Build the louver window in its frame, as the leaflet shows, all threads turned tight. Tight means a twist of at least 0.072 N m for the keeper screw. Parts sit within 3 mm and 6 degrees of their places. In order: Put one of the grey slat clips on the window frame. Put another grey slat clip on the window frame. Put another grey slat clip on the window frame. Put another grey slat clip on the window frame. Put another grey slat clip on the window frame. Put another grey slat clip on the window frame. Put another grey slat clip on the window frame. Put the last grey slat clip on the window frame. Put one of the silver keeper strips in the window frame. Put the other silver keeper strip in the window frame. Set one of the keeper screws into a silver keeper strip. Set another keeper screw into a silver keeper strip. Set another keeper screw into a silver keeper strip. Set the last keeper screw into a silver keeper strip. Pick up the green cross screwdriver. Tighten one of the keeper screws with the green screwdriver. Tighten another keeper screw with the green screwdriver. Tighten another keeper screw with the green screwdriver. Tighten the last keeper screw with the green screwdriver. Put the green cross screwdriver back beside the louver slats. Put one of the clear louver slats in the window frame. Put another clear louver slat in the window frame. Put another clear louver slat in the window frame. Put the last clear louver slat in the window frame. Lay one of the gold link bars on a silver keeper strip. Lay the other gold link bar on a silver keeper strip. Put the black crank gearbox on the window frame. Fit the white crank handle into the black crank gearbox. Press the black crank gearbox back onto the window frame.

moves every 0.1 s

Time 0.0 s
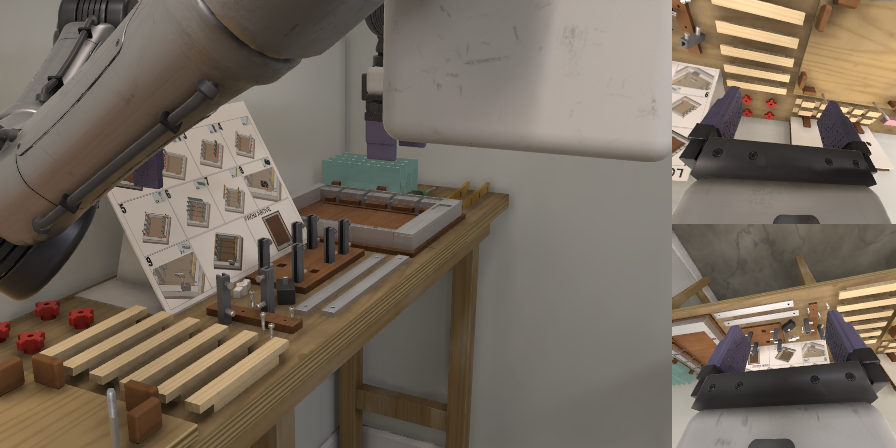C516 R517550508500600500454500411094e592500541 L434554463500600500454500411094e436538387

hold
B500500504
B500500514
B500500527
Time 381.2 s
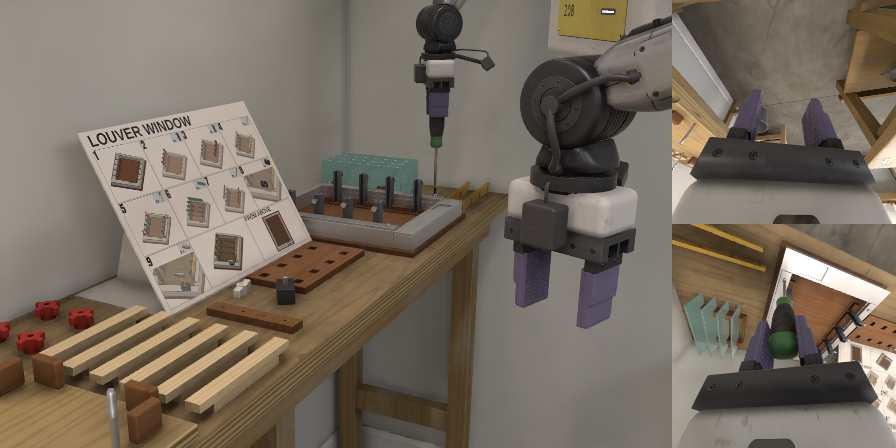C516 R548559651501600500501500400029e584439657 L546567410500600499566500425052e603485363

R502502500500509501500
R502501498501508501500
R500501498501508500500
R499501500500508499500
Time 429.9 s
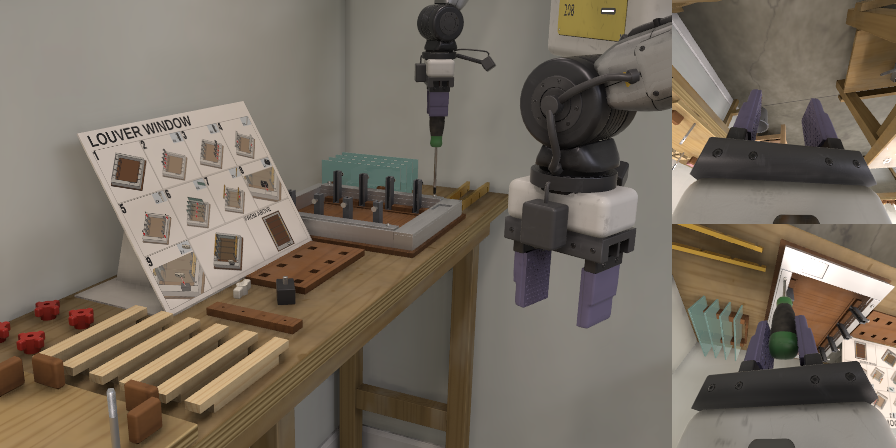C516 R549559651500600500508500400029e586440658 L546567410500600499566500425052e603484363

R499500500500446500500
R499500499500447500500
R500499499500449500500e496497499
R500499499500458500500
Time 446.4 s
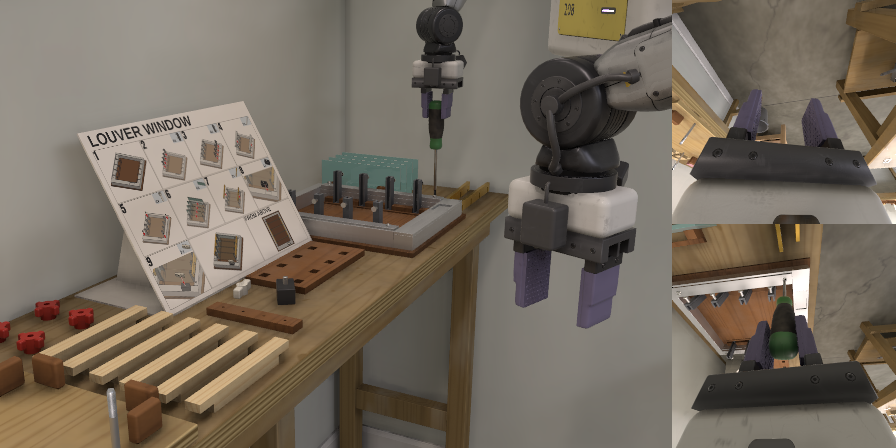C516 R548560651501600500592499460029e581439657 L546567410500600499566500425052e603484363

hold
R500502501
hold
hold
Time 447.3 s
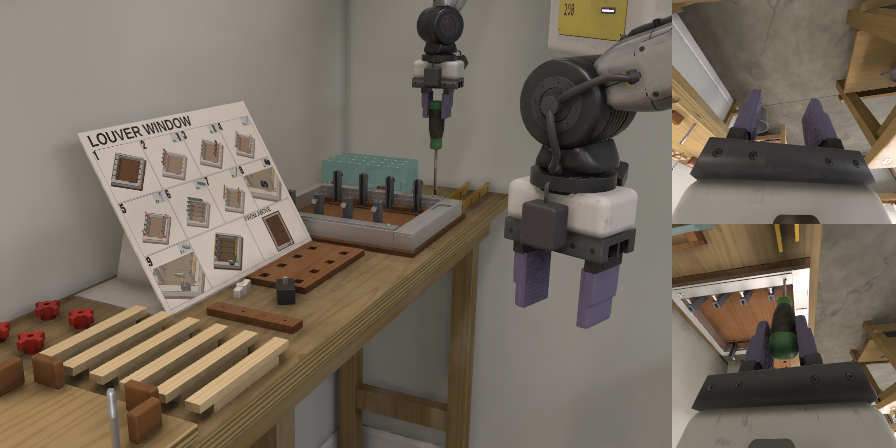C516 R548560651500600500591500458029e581439657 L546567410500600499566500425052e603484363

R499502501500507500500
R501502500501508501500
R501502500501508501500
R500502501500508500500
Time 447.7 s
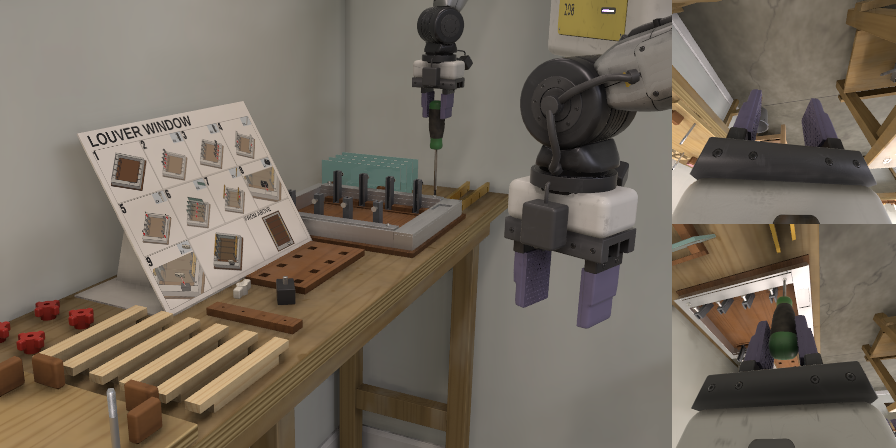C516 R548560651500600500586500448029e582439657 L546567410500600499566500425052e603484363

R500502501500509500500
R500502500501509500500
R500502500501508500500
R500502501500508500500
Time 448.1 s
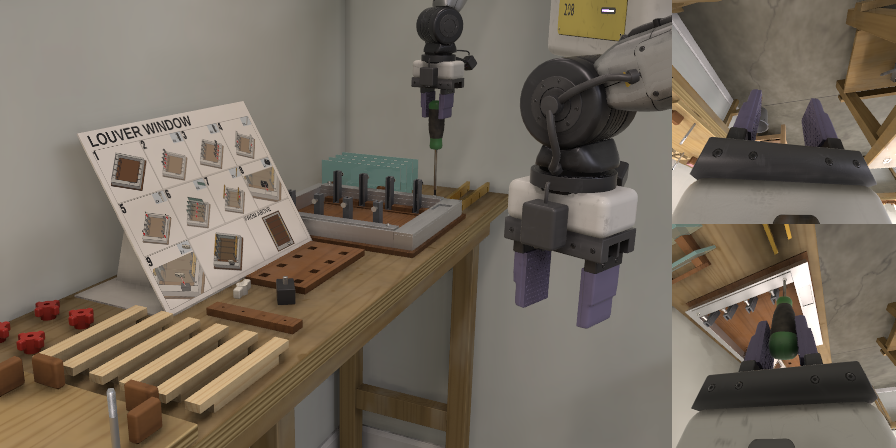C516 R548560651501600500579500438029e582440657 L546567410500600499566500425052e603484363

R500502501500509500500
R500502500501509500500
R500502500501508500500
R501503501500508501500
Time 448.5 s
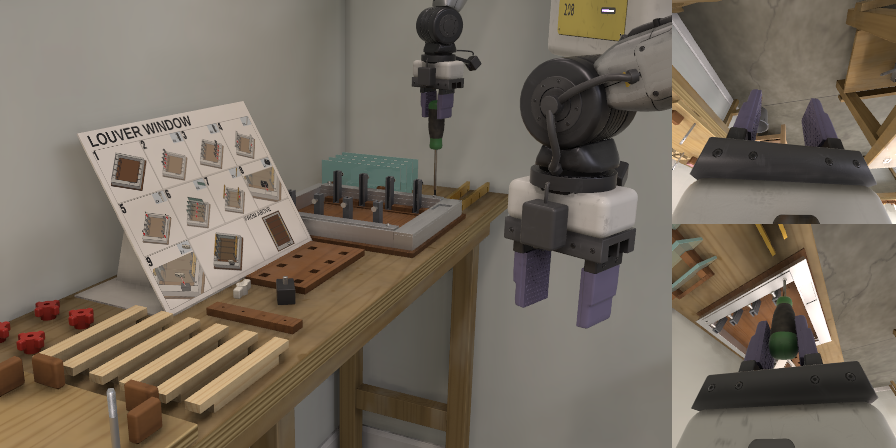C516 R548560651501600500572500430029e583440658 L546567410500600499566500425052e603484363

R501502501500508501500
R500502500501508500500
R500502500501508500500
R500502502500509500500
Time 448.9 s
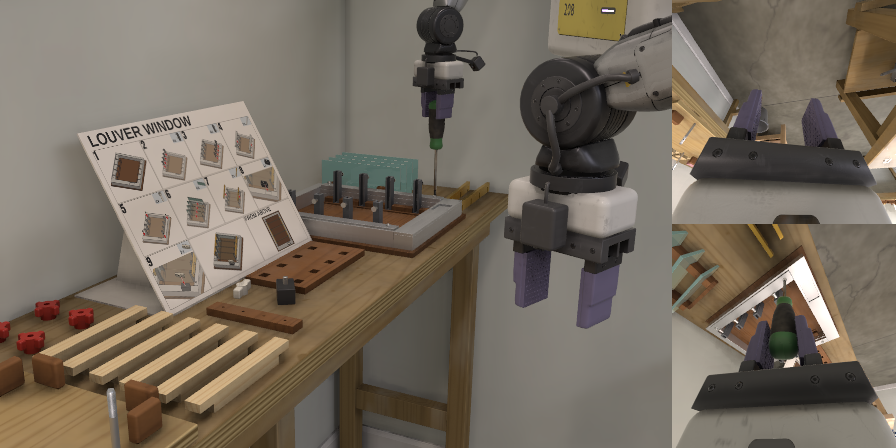C516 R548560651500600500562500422029e583440658 L546567410500600499566500425052e603484363

R500502501500509500500
R500502500501508500500
R500502500501508500500
R500502500501509500500
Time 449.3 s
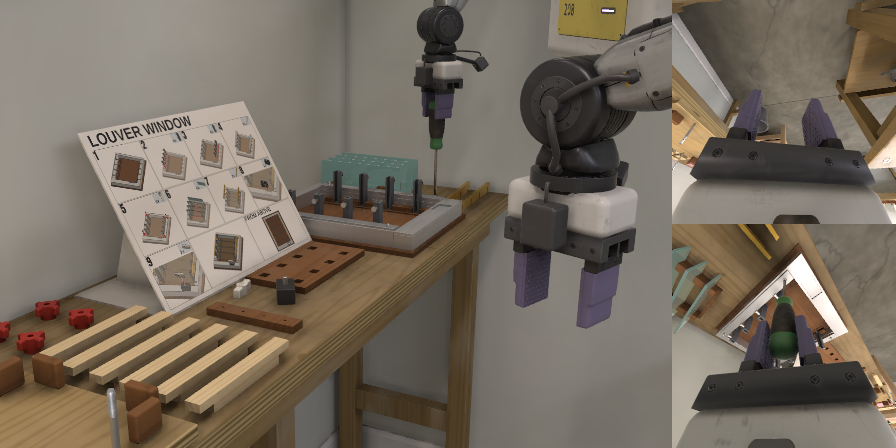C516 R548560651500600500553500415029e584440658 L546567410500600499566500425052e603484363

R500502500501509500500
R500503502500508500500
R500502502500508500500
R500502500501508500500
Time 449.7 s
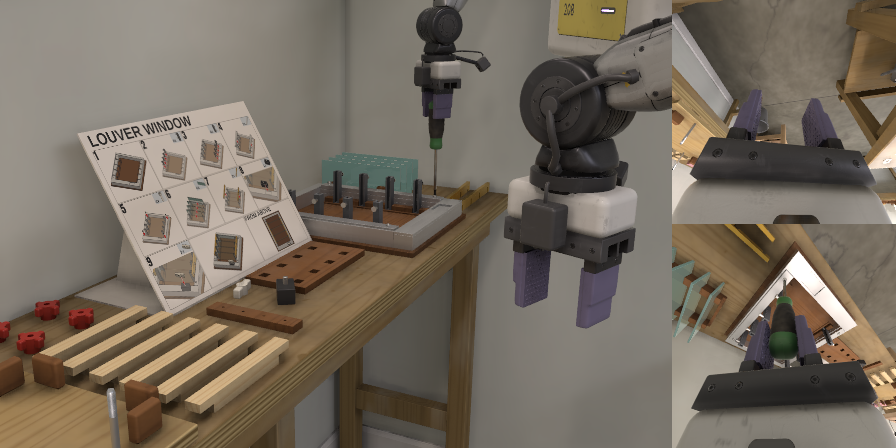C516 R548560651501600499542499409029e584440658 L546567410500600500566500425052e603484363

R500502500501508500500
R500502500501508500500
R502502500501509501500
R502502500501509501500
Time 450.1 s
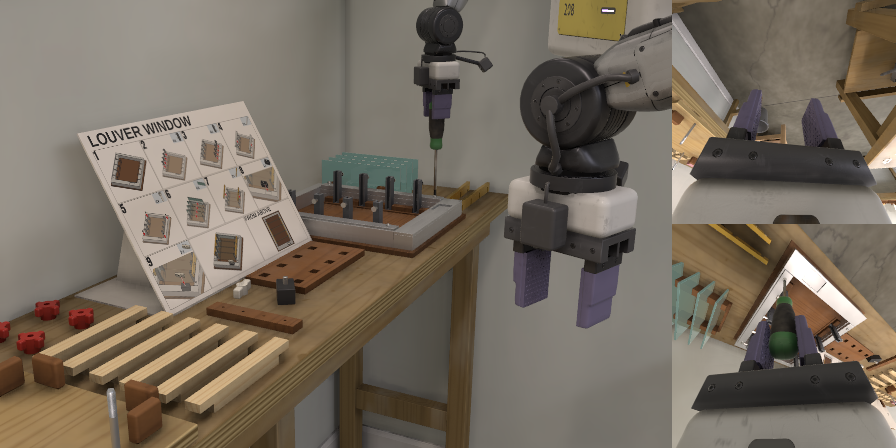C516 R548560651501600500533500405029e585441658 L546567410500600499566500425052e603484363

R500502502500509500500
R499502502500508499500
R500502500501508500500
R500503500501508500500
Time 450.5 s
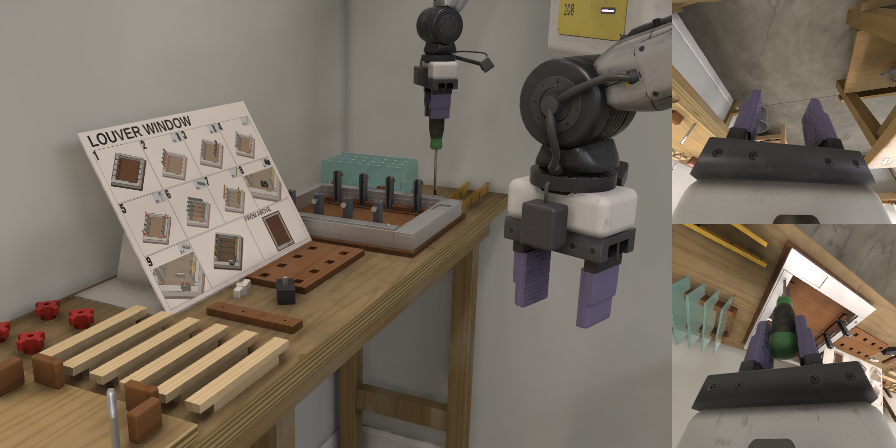C516 R548560651500600500519500402029e585441658 L546567410500600499566500425052e603484363

R500502500501508500500
R500502500501509500500
R500502502500509500500
R500502502500508500500
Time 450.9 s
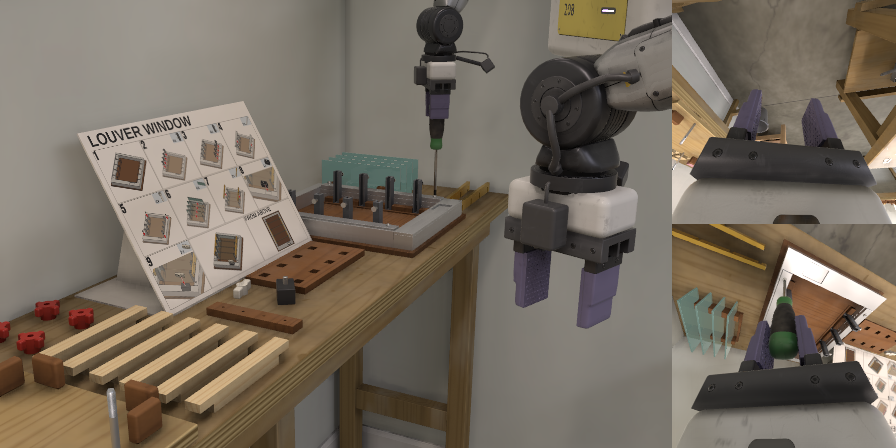C516 R548560651501600500509500400029e585441658 L546567410500600499566500425052e603484363

R500502500501508500500
R502502500501508501500
R500503500501508500500
R501502500501509500500
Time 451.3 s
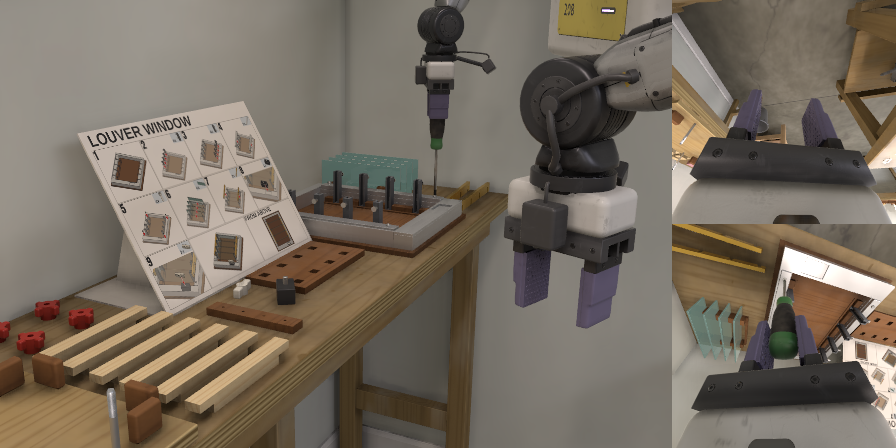C516 R548560651500600500496500400029e586441658 L546567410500600499566500425052e603484363

R501502500501509500500
R501502502500508500500
R501502502500508500500
R501503500501509500500
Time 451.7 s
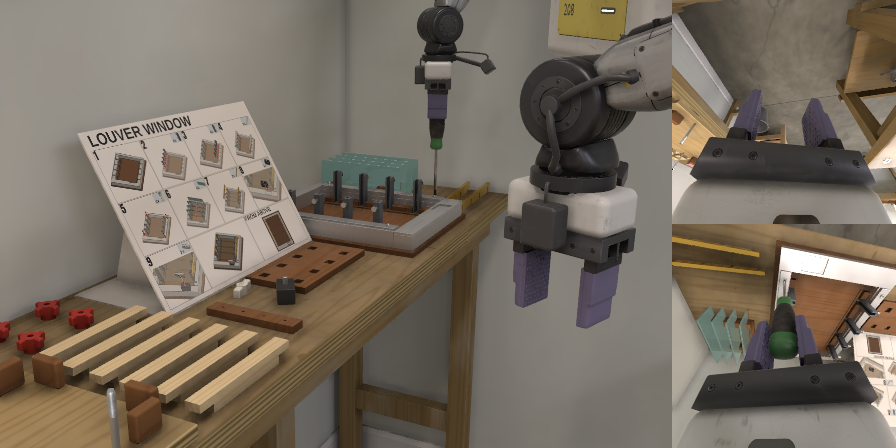C516 R549560651500600499486499401029e586441658 L546567410500600499566500425052e603484363

R501502500501509500500
R499502500501508499500
R501502500501508500500
R501502500501508500500
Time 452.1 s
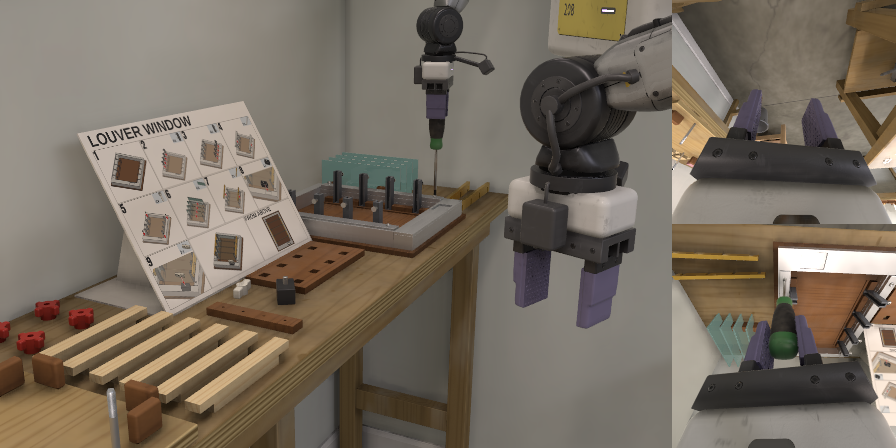C516 R549560651500600500473500404029e587442659 L546567410500600499566500425052e603484363

R501503502500508500500
R499503502500509499500
R501502500501509500500
R501502500501507500500
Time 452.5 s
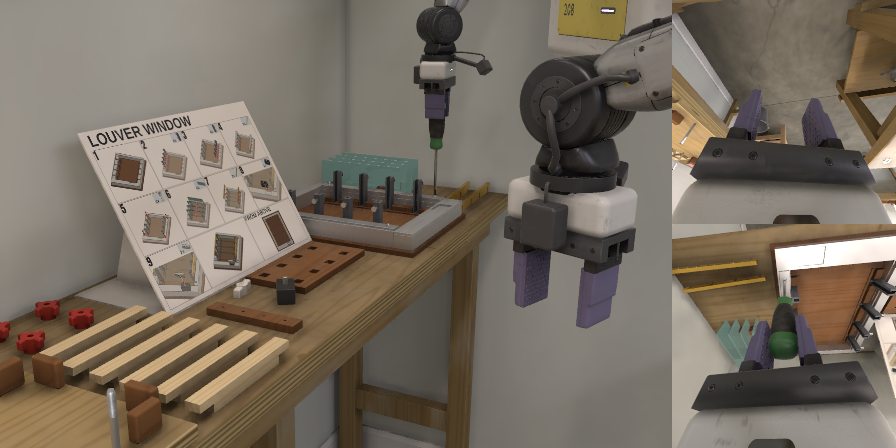C516 R549560651500600500461500408029e587442659 L546567410500600499566500425052e603484363

R501503500501505500500
hold
hold
hold
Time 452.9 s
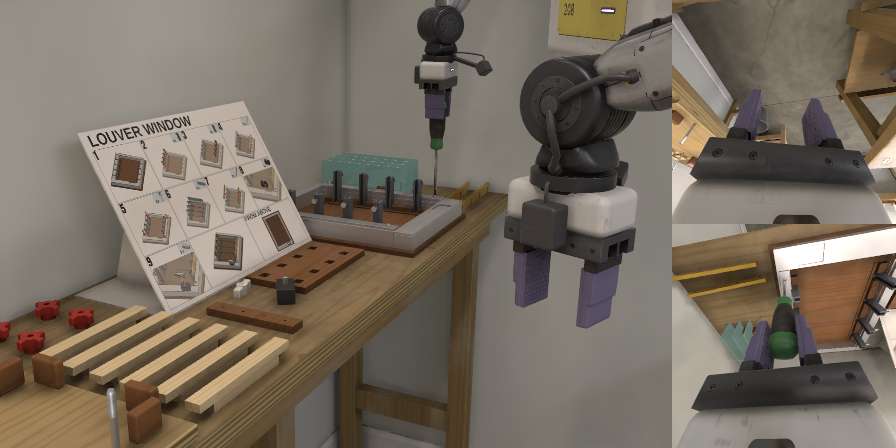C516 R549560651500600500457500410029e587442659 L546567410500600499566500425052e603484363

R501502501500501500500
R501502501500502500500
R500503500501504499500
R500502500501506499500
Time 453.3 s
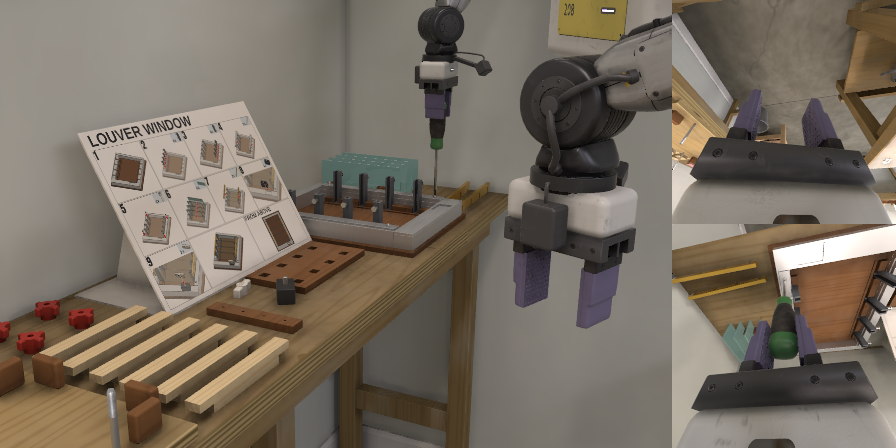C516 R549560651500600500455500411029e587442659 L546567410500600499566500425052e603484363

R501502500501508500500
R501503500501508500500
R500503500501508499500
R500502501500508499500
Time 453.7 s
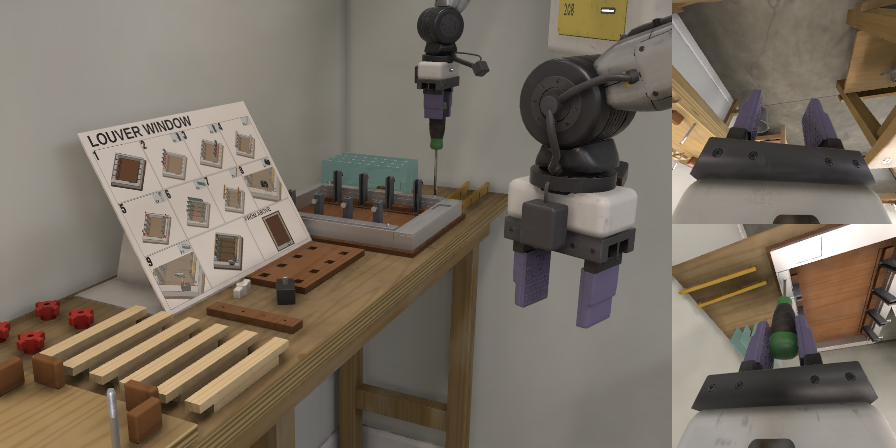C516 R549560651500600500447500415029e587442659 L546567410500600499566500425052e603484363

R501502501500508500500
R501503500501508500500
R501503500501507500500
R501502500501507500500
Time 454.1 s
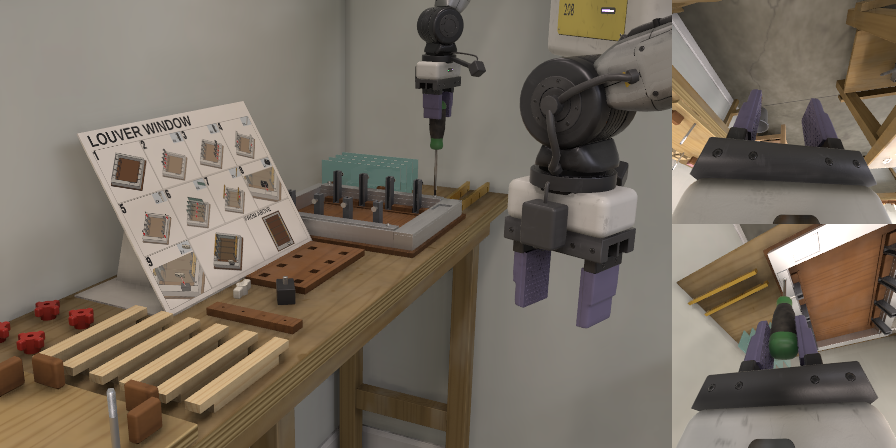C516 R549560651500600500437500422029e588442659 L546567410500600499566500425052e603484363

R501502501500508500500
R500502501500508499500
R500503499501508499500
R502503500501508500500
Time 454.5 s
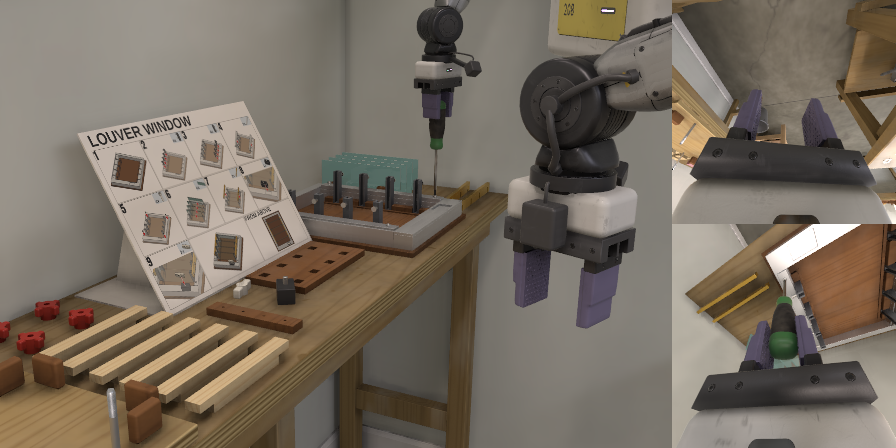C516 R549560651501600500429500430029e588443659 L546567410500600499566500425052e603484363

R501503501500508500500
R502502501500508500500
R500502499501508499500
R500503499501507499500
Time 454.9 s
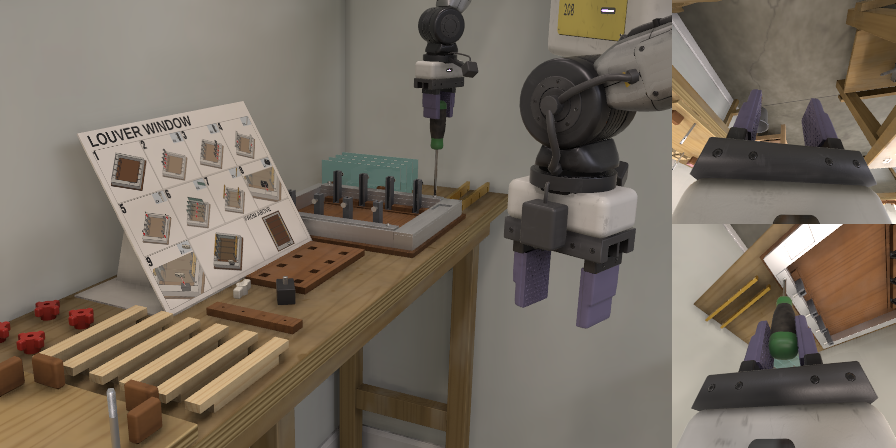C516 R549560651500600500421500438029e589443659 L546567410500600499566500425052e603484363

R500503499501507499500
R501503501500508500500
R502502501500508500500
R502502499501508500500
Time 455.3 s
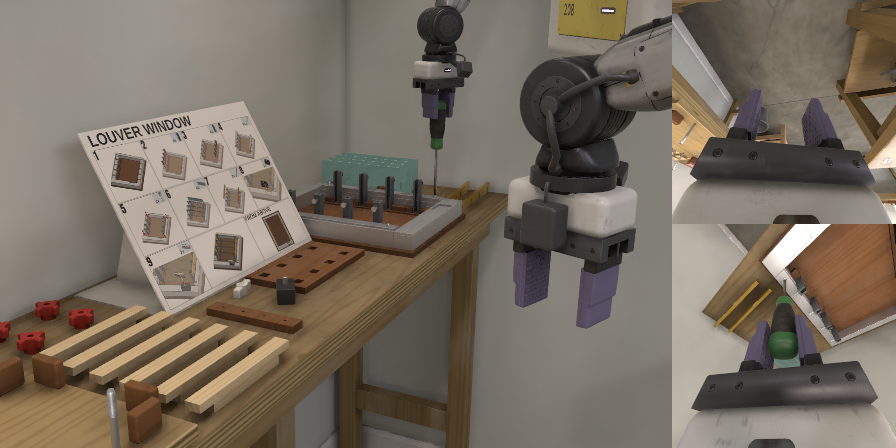C516 R549560651500600499415500447029e589443659 L546567410500600499566500425052e603484363

R502503499501507500500
R500503501500505499500
R500503500500504499500
hold
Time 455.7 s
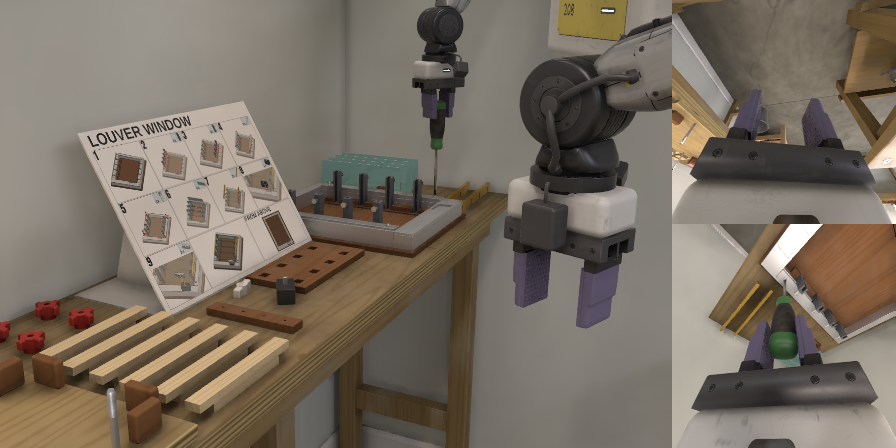C516 R549560651501600500412500453029e589443659 L546567410500600499566500425052e603484363

R502502501500503500500
R502502500500503500500
R500503499501504499500
R500503499501506499500
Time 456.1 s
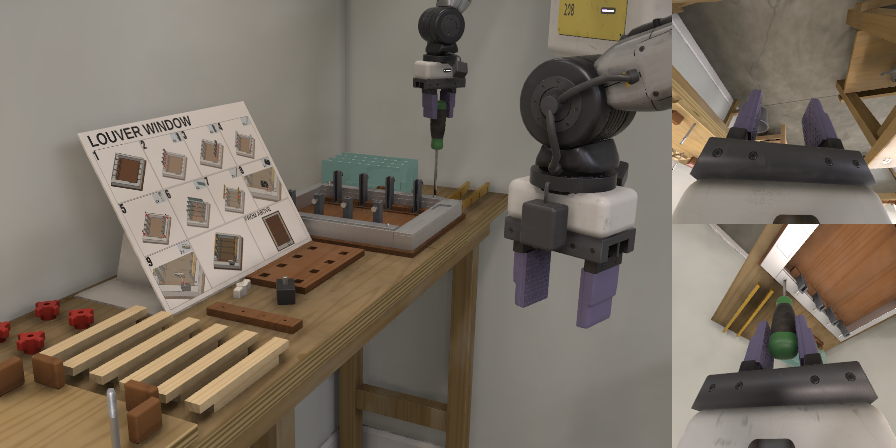C516 R549560651500600500410500457029e589443659 L546567410500600499566500425052e603484363

R500503500500506499500
R502503500500505500500
R502502500500504500500
R502503500500503500500
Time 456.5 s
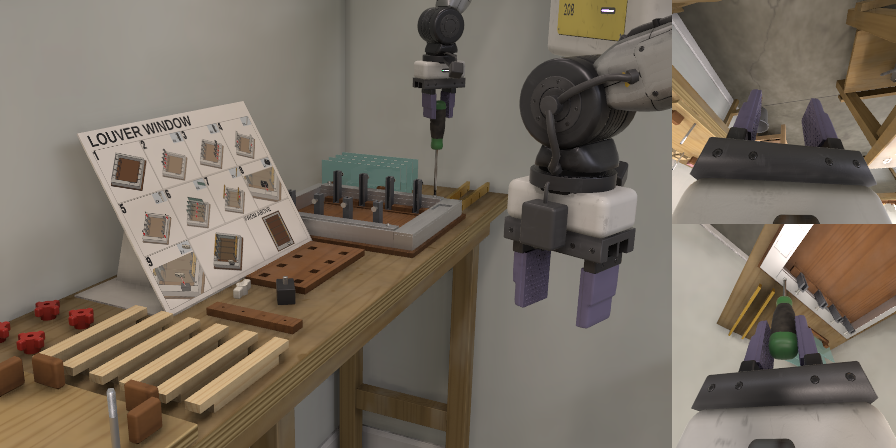C516 R549560651500600500407500463029e590443659 L546567410500600499566500425052e603484363

R500503500500503499500
R500503500500503499500
R500502500500503499500
R502502500500503500500
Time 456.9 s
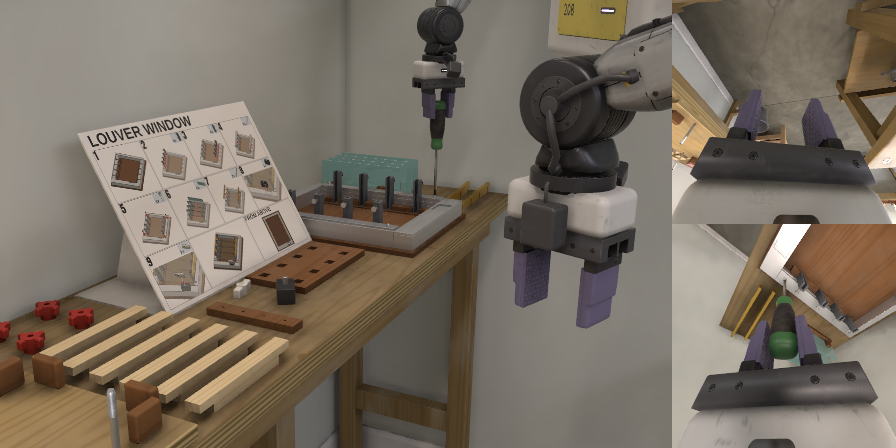C516 R549560651501600500406500467029e589443659 L546567410500600499566500425052e603484363

R502503499501503500500
R502503499501503500500
R500503500500503499500
R500502500500503499500
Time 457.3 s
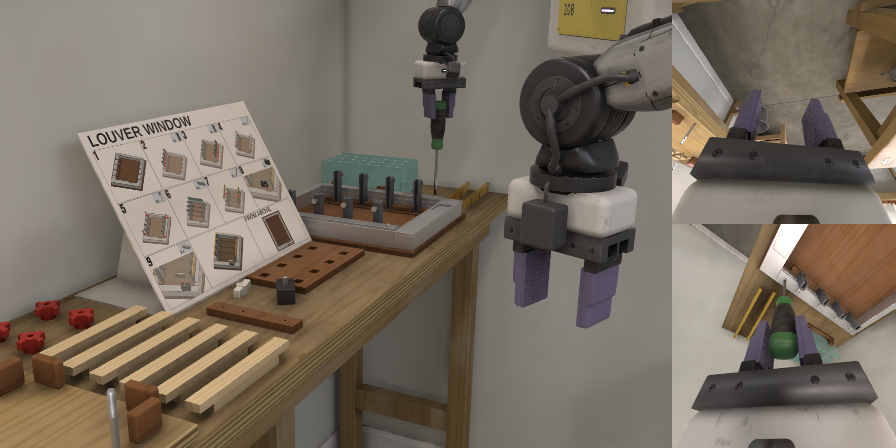C516 R549560651500600500405500470029e590443659 L546567410500600499566500425052e603484363

R500503500500503499500
R502503500500503500500
R502503500500503500500
R500502499501503499500
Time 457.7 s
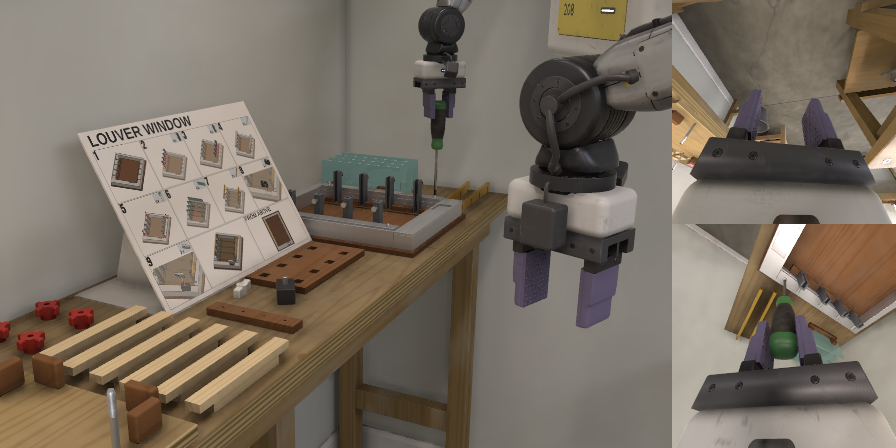C516 R549560651500600500404500474029e590443659 L546567410500600499566500425052e603484363

R500503499501503499500
R500503500500503499500
R502502500500503500500
R502502500500503500500
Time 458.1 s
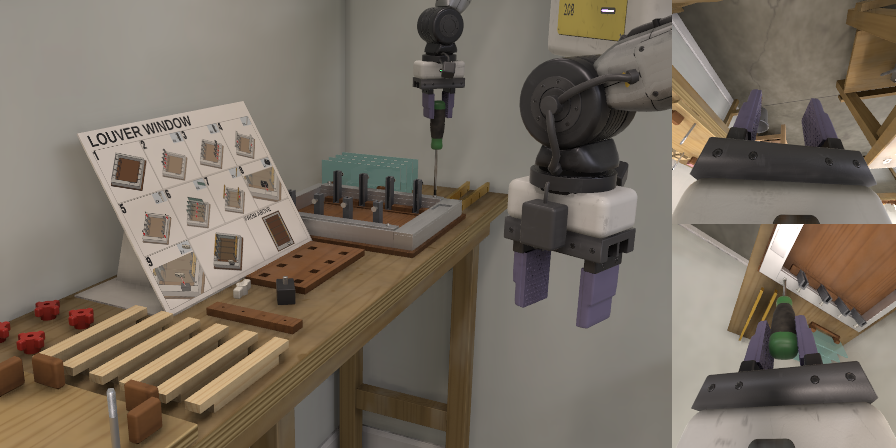C516 R549560651501600500403500477029e590443659 L546567410500600499566500425052e603484363

R500503500500503499500
R500503500500503499500
R500503500500503499500
R502502500500503500500
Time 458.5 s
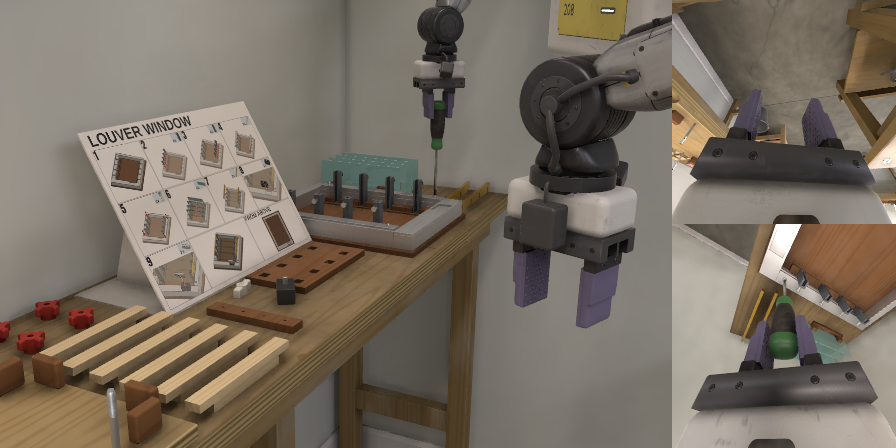C516 R549560651501600500402500481029e590444659 L546567410500600499566500425052e603484363

R502502498501503500500
R502503498501503500500
R500503500500503499500
R500503501499503499500
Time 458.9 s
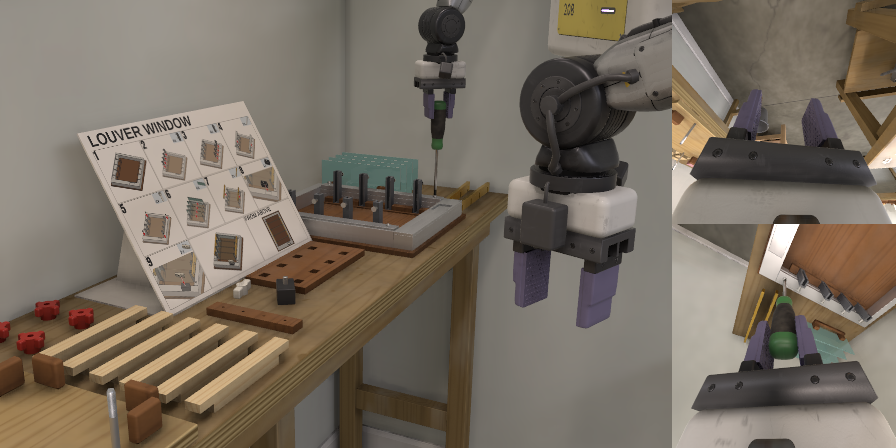C516 R549560651500600500401500484029e590444659 L546567410500600499566500425052e603484363

R500503500500503499500
R502502500500503500500
R502502500500503500500
R500503500500503499500
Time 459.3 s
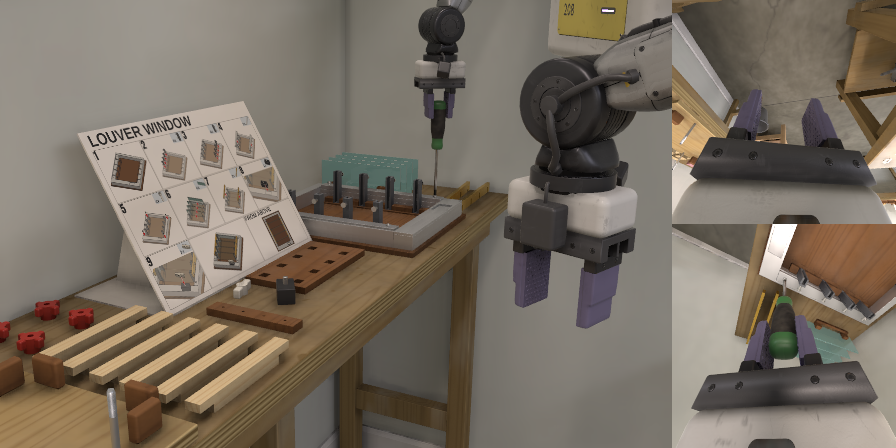C516 R549560651500600500401500487029e590443659 L546567410500600499566500425052e603484363

R500503498501503499500
R500503498501503499500
R502503500500503500500
R502502501499503500500
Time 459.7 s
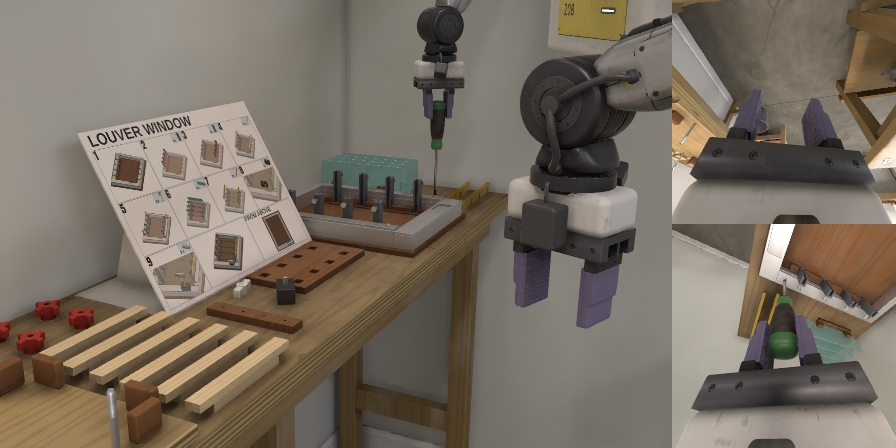C516 R549560651500600500400500491029e590444659 L546567410500600499566500425052e603484363

R502503499500503500500
R500503500500503499500
R500503500500503499500
R500500500500500500500
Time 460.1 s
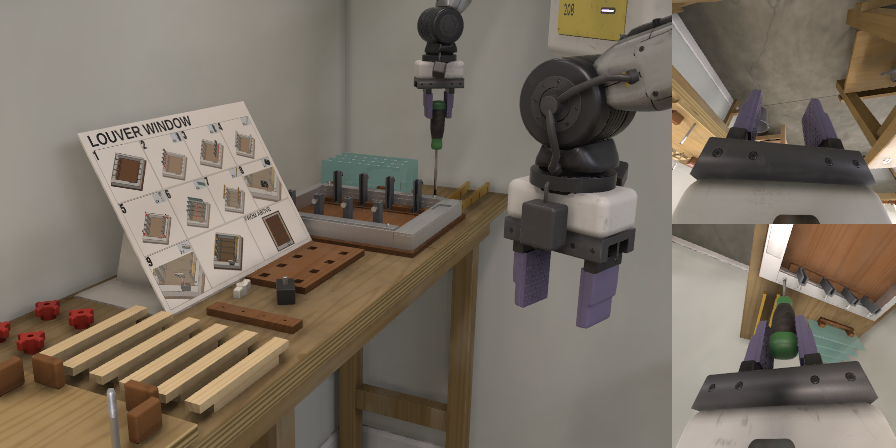C516 R549560651501600500400500494029e590444659 L546567410500600499566500425052e603484363

hold
hold
hold
hold
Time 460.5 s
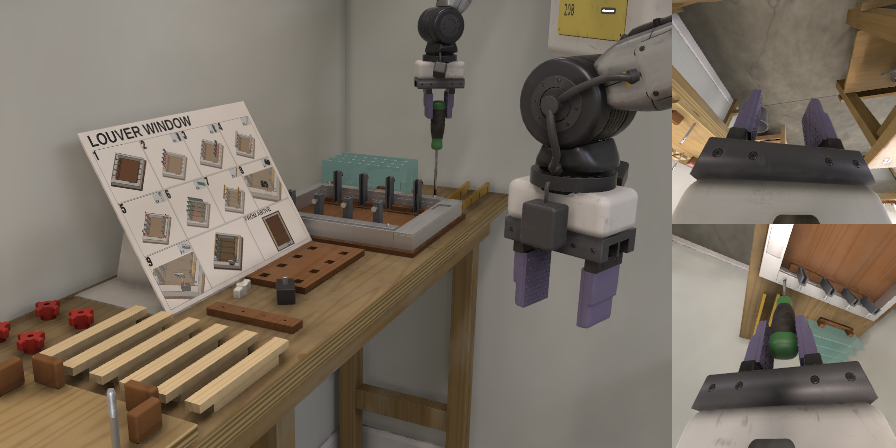C516 R549560651500600500400500493029e590444659 L546567410500600499566500425052e603484363

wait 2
R500501500
R500502500
R500503500
hold
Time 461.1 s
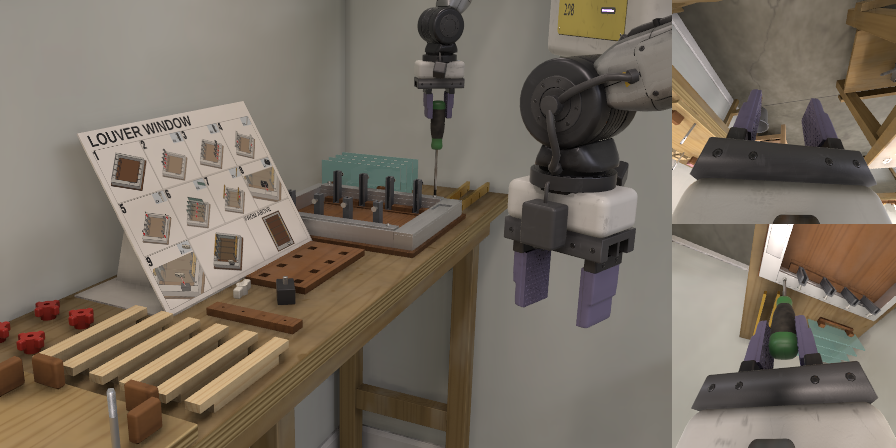C516 R549560651500600500400500494029e590444659 L546567410500600499566500425052e603484363

R500503500500501500500
R500503500500503500500
R500502500500504500500
R500502498501504500500
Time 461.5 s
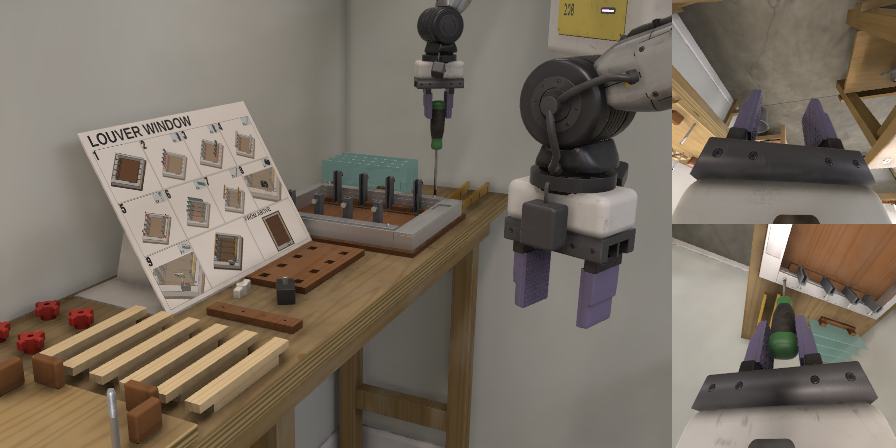C516 R549560651501600500400501496029e590444659 L546567410500600499566500425052e603484363

hold
R500503500500502500500
hold
R502502500500502501500
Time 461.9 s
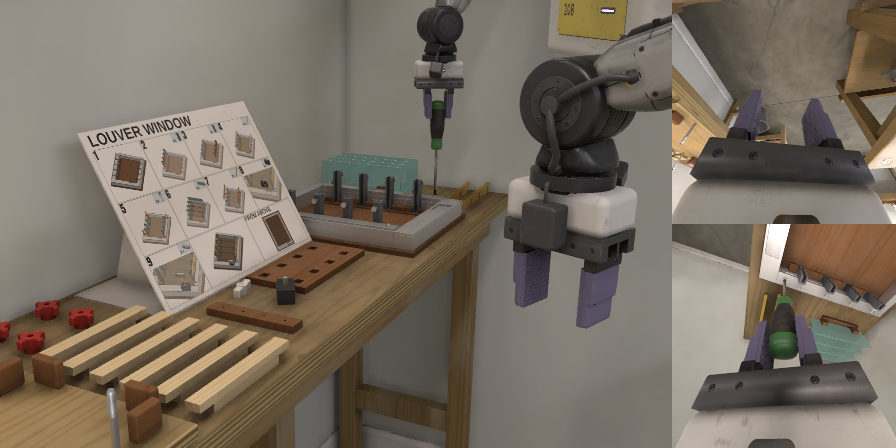C516 R549560651501600500400501499029e590444660 L546567410500600500566500425052e603484363

hold
R500502500500501500500
R499503500
R500503500500501500500
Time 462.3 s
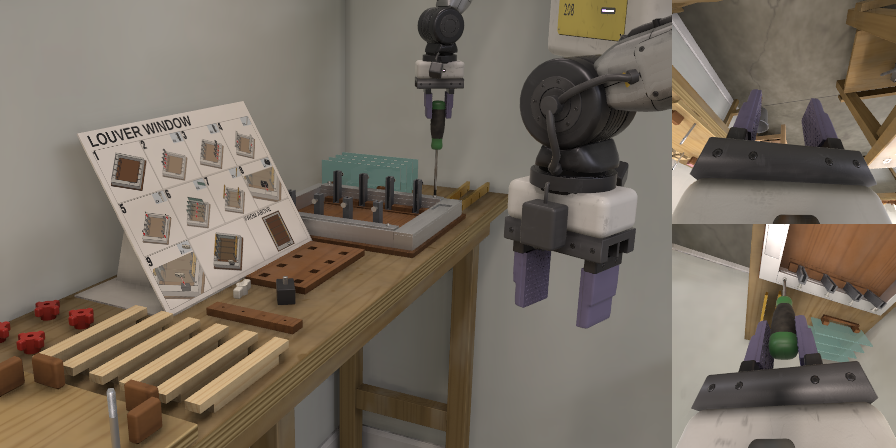C516 R549560651500600500400500501029e590444659 L546567410500600499566500425052e603484363

R500503500500502500500
R500502500
R500502500500502500500
hold
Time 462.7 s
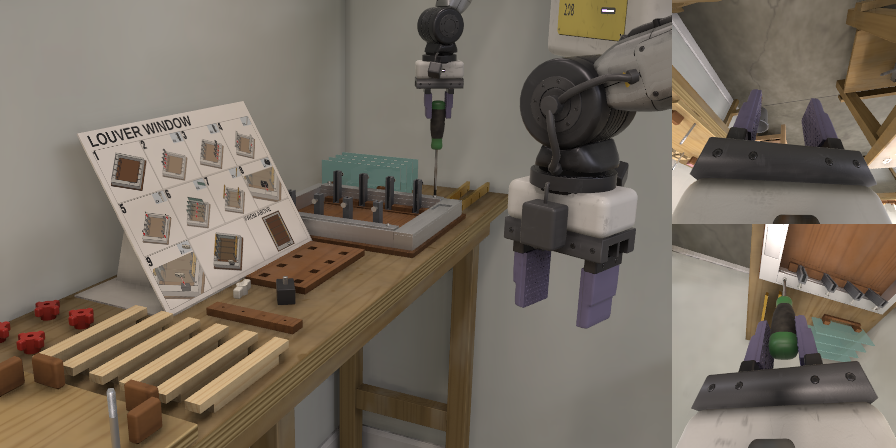C516 R549560651500600500400500503029e590444659 L546567410500600499566500425052e603484363

hold
R500503500500502500500
hold
hold
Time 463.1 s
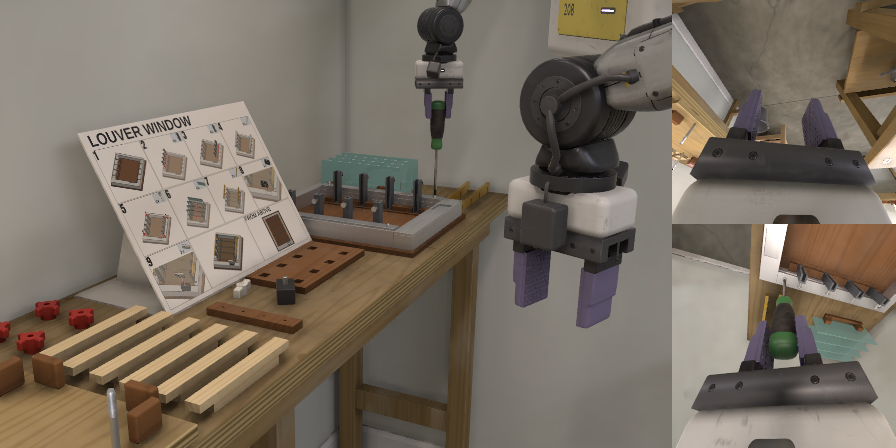C516 R549560651501600500400501504029e590444660 L546567410500600499566500425052e603484363

R500502498501501500500
R500502498501502500500
R500502500500503500500
R502503501499503501500
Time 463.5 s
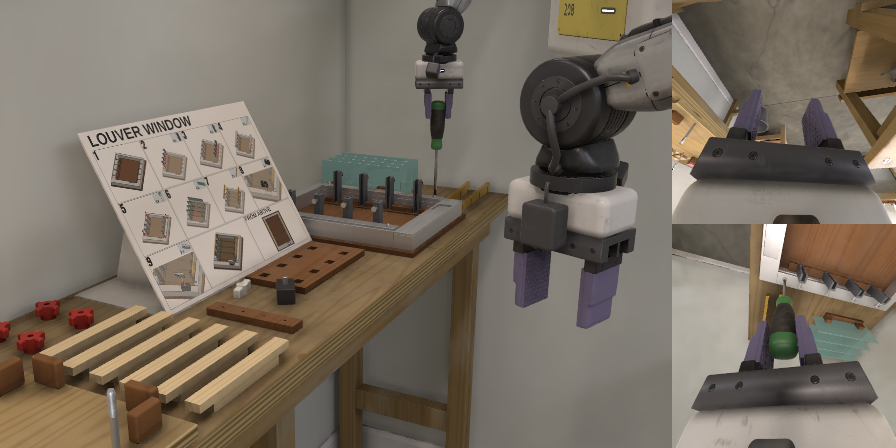C516 R549560651501600500400501507029e590444660 L546567410500600499566500425052e603484363

R502503499500503501500
hold
R500502499
R498502501499502499500
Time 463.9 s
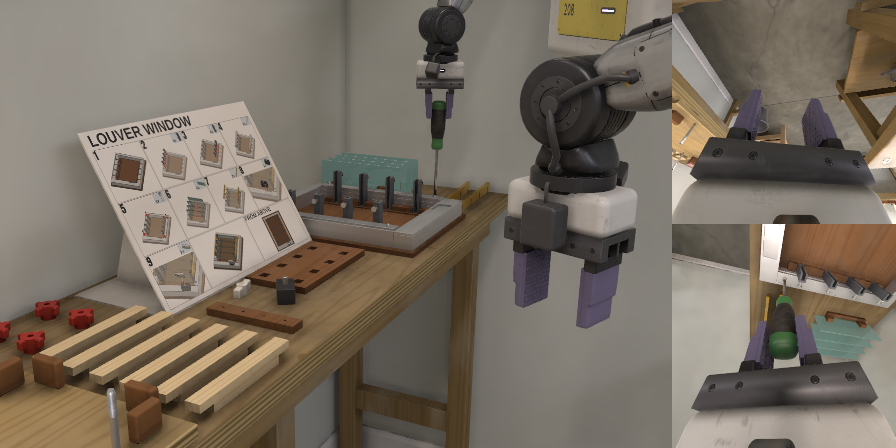C516 R549560651500600501400500509029e591444659 L546567410500600499566500425052e603484363

R499503501
R500503500500502500500
R501503498501502501500
R502502500500503501500
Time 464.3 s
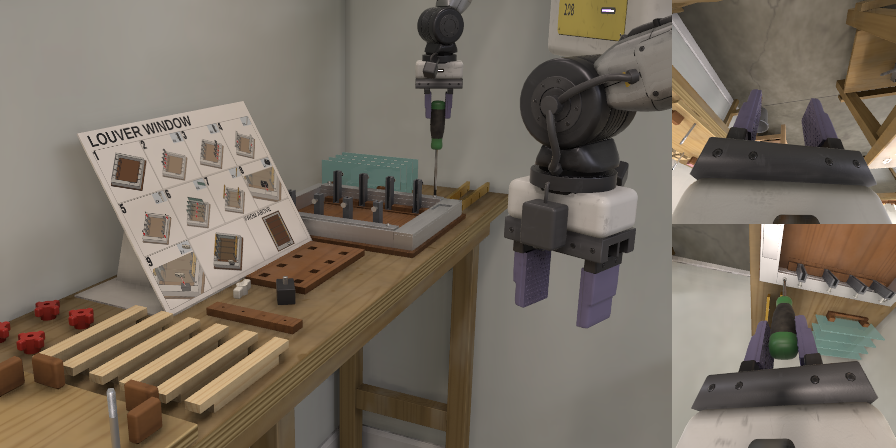C516 R549560651500600500401500512029e591444660 L546567410500600499566500425052e603484363

R500502500500503500500
hold
R500503500500501500500
R500503500500502500500
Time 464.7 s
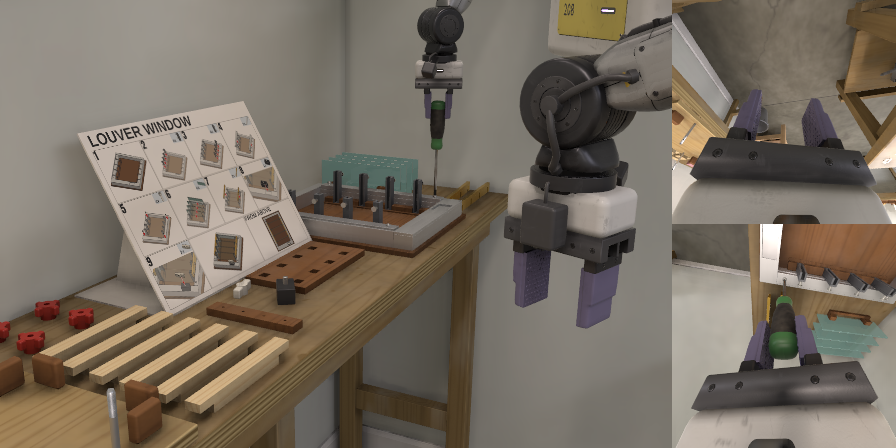C516 R549560651500600500401500514029e591444660 L546567410500600499566500425052e603484363

hold
R500502499
R502502500500502501500
hold
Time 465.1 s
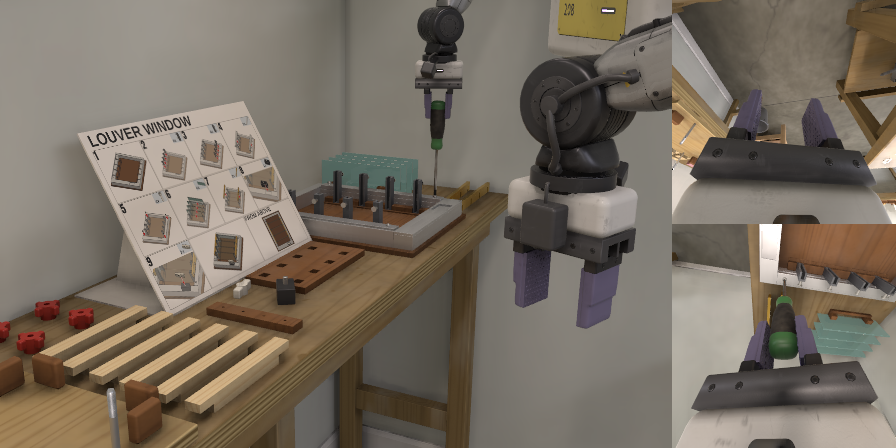C516 R549560651500600500401500516029e591444659 L546567410500600499566500425052e603484363

hold
R498503500500501499500
R500503500500502500500
hold
